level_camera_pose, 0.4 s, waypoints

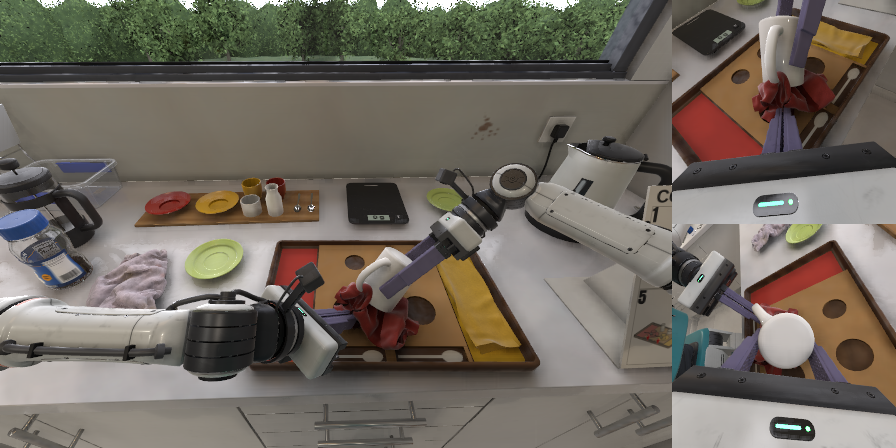R 102 395 318, -71 68 -20, 25 51 82, 76. L 19 432 261, 51 70 50, 70 0 -71, 2. Base. Head -3 39. Camera 466, 0 63 78, 100 0 0
R526599329429568480525551582076 L505608315551570550570500429002 B500500500 E500500

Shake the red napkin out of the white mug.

R526600330426563478523555580067 L505609315551571549570499429000
